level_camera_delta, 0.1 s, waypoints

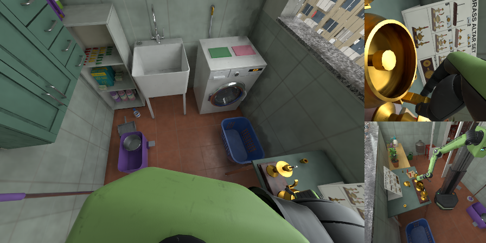R 650 758 -147, 12 72 -68, 98 4 21, 3, tips 16 34 124, 17 60 125, 6 45 63, -10 43 56. Base. Camera 963, 0 88 48, 100 0 0

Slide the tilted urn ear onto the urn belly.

R499502502500500500497t502516494i502482493m500499500r500499500 B500500500
